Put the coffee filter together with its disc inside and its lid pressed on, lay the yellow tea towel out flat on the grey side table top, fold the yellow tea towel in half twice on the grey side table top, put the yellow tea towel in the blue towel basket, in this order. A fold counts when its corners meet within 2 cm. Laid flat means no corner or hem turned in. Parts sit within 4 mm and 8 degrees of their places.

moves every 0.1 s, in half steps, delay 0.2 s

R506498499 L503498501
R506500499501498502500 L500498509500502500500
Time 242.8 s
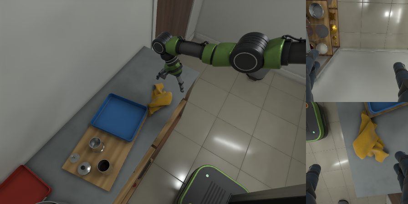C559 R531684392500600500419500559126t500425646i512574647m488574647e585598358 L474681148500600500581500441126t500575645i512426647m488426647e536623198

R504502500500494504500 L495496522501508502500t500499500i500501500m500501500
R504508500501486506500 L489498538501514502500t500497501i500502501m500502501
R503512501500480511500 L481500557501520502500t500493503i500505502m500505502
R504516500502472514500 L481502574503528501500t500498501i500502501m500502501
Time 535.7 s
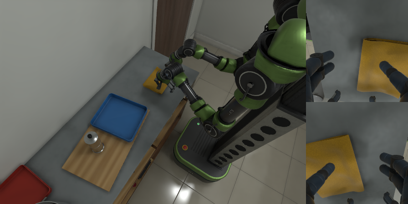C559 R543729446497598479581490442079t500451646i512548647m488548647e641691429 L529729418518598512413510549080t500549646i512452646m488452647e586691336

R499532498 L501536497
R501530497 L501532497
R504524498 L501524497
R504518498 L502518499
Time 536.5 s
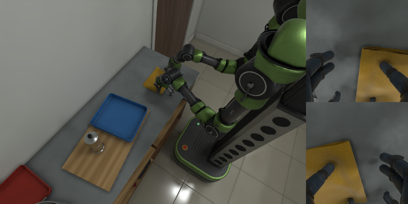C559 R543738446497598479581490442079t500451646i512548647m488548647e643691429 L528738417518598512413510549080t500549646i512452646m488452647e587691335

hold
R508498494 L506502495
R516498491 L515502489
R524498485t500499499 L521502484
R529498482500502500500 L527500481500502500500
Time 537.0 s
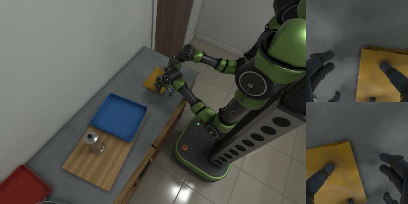C559 R543738446497598479581490442079t500451646i512548647m488548647e643691429 L529738417518598513413509549080t500549645i512452646m488452647e588691335

R533498481 L530502480
R535498480500502500500 L533502481t500498500
R536498477t500501501 L535502480499502498500
R538498477500502500500 L537500479
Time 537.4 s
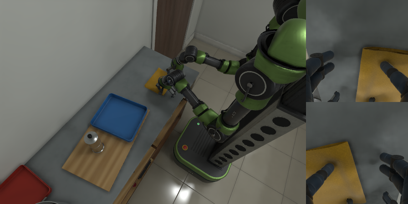C559 R547738443497598479580490441080t500450645i512548647m488548647e648691428 L532738414517598513414509550081t500550645i512452646m488452647e591691331

R537498475 L538500477499504498500
R539500474499502498500 L540500476
R542500470499502498500 L541502473
R543500468 L541502473500502500500t500498501
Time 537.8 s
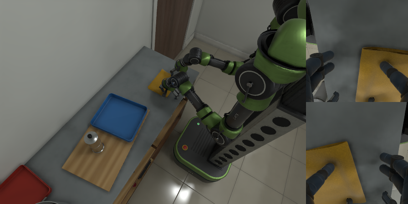C559 R553738439496598479580490440080t500451646i512548647m488548647e654691427 L538738411518598513414509551080t500550645i512452646m488452647e594691326

R545500469500502500500 L542502472
R546500471500502500500 L542500472498504501500
R544500471t500500499 L542500472t500498500
R542500470499502498500 L542500472
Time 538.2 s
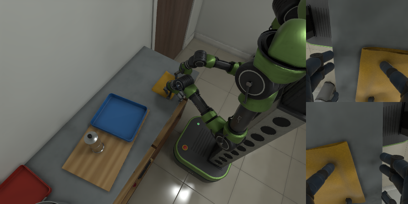C559 R560738434497598479579490439080t500451646i512548647m488548647e662690427 L544738407517598513415508552080t500549646i512452646m488452647e598690319

R540500471497504499500 L539502474499502498500
R539500474 L538502477
R538500477500502500500 L536502477
R538498477500502500500t500500501 L534502478500502500500
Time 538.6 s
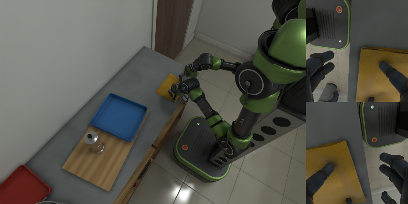C559 R568738429497598479578489438080t500451645i512548647m488548647e669689427 L551738402517598512416508553079t500548646i512452646m488452647e601688313

R534500478 L532502479
R529498481 L527502481
R518500487 L518500487499502498500
hold
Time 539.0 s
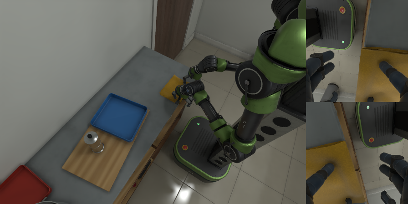C559 R574738425496598479577489437080t500451646i512548647m488548647e676687429 L557738399517598512416508554079t500548646i512452646m488452647e602686306

Lt500499500
Lt500499500
Lt500500499
Rt500501499 Lt500501500
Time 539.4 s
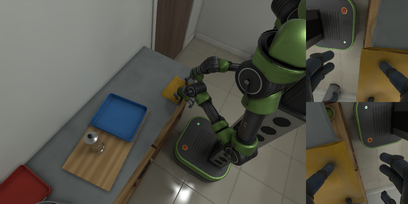C559 R576738424496598478577489437080t500450646i512548647m488548647e678686430 L559738397517598512417508555079t500548646i512452646m488452647e603685304

R503500497 L504502498
R506500493500502500500 L505502498
R507500492 L509502496
R509500491 L511502495t500499500
R508500494t500500501 L510502493
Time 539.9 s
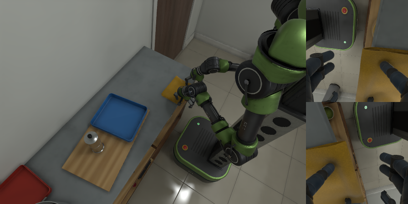C559 R577738423496598478577489437079t500451645i512548647m488548647e678686430 L560738397517598512417508555081t500550645i512452646m488452647e603685304

R506500495
L505502496t500498500
hold
R502500499 Lt500498501
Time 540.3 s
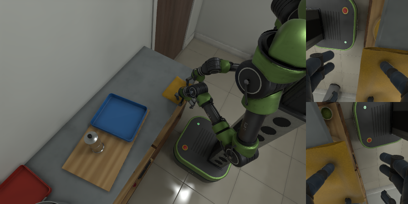C559 R578738422496598478576489436080t500451646i512548647m488548647e679686431 L561739396517598512417508555081t500550645i512452646m488452647e603684302

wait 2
L502502499
Lt500498500
hold
Rt500500499
R500496500 L502500499
R500492500 L502496499
R501482502 L504488498
R503474501t500500501 L502478499
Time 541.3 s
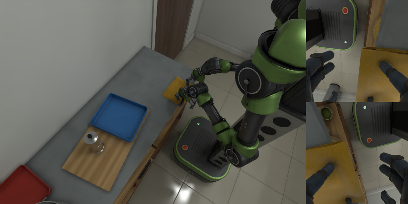C559 R578738422496598478576489436080t500451645i512548647m488548647e679685431 L561738396517598512417508555079t500549646i512452646m488452647e603684302

R503470501501500502500 L500472500501500502500t500500499
R503472501502498505500t500502501 L498474501503500507500i500501500m500501500
R500480504508496514500t500505500i500497500m500498500 L497482503505500515500t500496500i500504500m500504500
R497490508513496520500t500502500m500497500 L495490504508498523500t500498500i500503500m500503500
